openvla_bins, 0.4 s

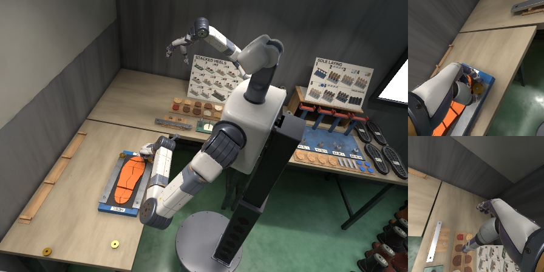R -141 -406 1329, -16 72 68, -89 -41 22, 96, tips 15 -12 123, 21 106 124, 4 106 125, -13 107 122, -28 104 102. L -277 121 1299, -16 72 68, 78 51 -36, 14, tips 2 -27 125, 27 -66 125, 7 -45 70, -10 -41 62, -22 -41 55. Camera 1066, 16 -72 -68

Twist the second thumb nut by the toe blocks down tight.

128 128 128 128 128 128 255 128 128 128 128 128 128 128 128 128 128 128 128 128 128 128 128 128 128 128 128 128 0 134 120 127 124 137 127 128 128 128 128 128 128 128 128 128
